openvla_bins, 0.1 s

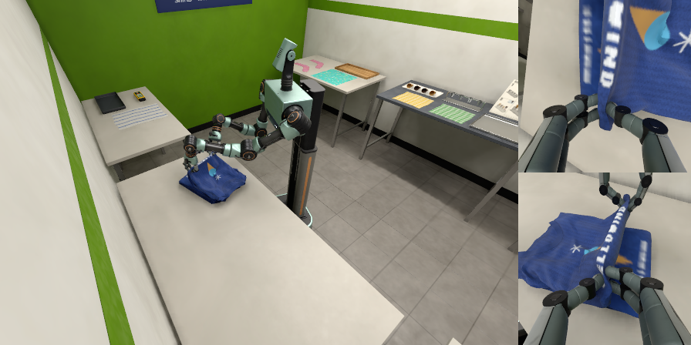R -312 -127 1572, -18 98 -4, -97 -17 20, 1, tips 0 -8 143, 12 9 145, -12 10 145. L -415 -15 1451, -20 60 77, 81 55 -21, 3, tips 0 9 142, 12 -11 145, -12 -11 145. Base. Camera 1895, 0 -75 -67

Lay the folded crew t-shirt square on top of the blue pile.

128 134 133 128 128 128 0 128 128 128 128 128 128 128 128 128 128 133 133 128 128 128 0 128 128 128 128 128 128 128 128 128 128 128 128
